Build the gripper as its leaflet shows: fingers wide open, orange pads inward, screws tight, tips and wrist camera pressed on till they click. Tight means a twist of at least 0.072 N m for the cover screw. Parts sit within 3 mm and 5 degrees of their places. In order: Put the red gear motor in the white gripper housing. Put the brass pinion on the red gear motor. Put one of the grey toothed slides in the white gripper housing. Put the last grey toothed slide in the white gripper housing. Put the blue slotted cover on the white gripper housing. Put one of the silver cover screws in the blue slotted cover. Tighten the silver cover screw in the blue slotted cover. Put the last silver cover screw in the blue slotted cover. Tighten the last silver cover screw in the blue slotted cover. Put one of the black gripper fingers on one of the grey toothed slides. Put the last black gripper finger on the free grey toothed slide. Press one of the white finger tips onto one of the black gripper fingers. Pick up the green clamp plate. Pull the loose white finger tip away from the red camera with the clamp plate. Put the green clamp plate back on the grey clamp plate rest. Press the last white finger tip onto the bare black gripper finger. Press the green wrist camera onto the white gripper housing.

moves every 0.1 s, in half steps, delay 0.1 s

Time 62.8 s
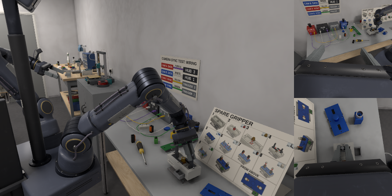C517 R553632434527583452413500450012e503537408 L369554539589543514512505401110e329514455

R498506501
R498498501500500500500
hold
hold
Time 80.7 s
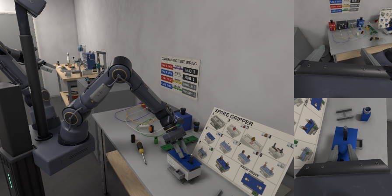C517 R547634445543577452426500433028e473532451 L334554589587543523523506403110e303514502

hold
hold
hold
hold
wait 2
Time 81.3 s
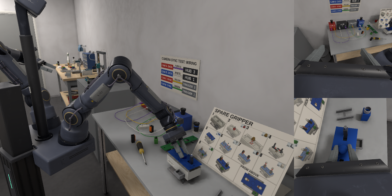C517 R547634445543577453426500433028e473532451 L334554589587544523523506403110e303514502

R498496501
hold
R498498501
R498504501
R498508501
R498512501
R498498501
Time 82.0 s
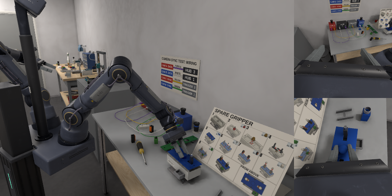C517 R547634445543576452426500433028e473532451 L334554589587543523523505403110e303514502

hold
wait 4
R498500501
hold
hold
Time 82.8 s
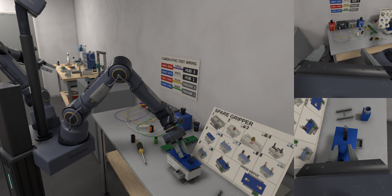C517 R547634445543577452426500433028e473532451 L334554589587543523523506403110e303514502

R498502501502502499500
hold
R500502500
hold
R501502502
R499502503
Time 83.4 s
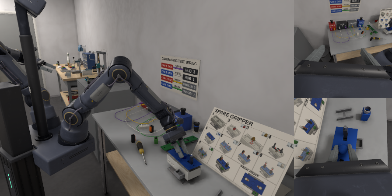C517 R547634445543577452425500434028e473532451 L334554589587543523522505403110e303514502

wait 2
R496502501
hold
R497502499
hold
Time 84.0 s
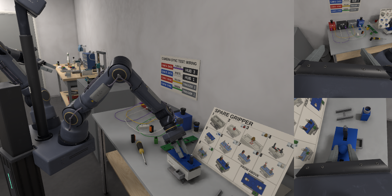C517 R547634445543577452425501434028e473532451 L334554589587543523523506403110e303514502

R500502500
hold
R501502502
hold
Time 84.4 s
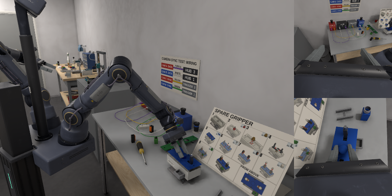C517 R547634445543577452425501434028e473532451 L334554589587543523523505403110e303514502

hold
R498502501
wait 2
R498504501
R498508501
R498514501
R498518501
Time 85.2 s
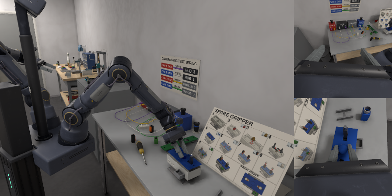C517 R547634445543577452425501434028e473532451 L334554589587543523523505403110e303514502

R500498500
hold
R501498497500500500500
hold
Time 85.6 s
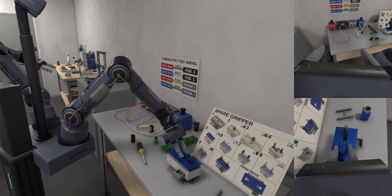C517 R547634445543577453425501434028e473532451 L334554589587543523523505403110e303514502

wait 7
R501500502
hold
R499500503
hold
